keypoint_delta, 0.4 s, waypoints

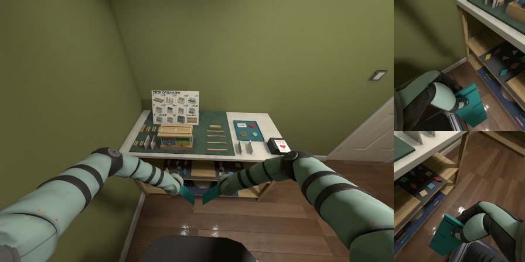R 135 756 329, -49 81 31, 85 52 -2, 1, tips 13 32 104, 19 45 105, 3 46 105. L -107 755 339, 47 82 32, 87 -49 -2, 1, tips 13 -32 104, 18 -45 105, 5 -46 105. Base. Camera 1595, 0 68 74, 100 0 0

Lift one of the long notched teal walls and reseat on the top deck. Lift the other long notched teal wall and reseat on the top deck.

R495506498506504502498499502t502514495i499492497m500494498 L497509497497502500504497500t502486495i499509496m500506497 B499500500
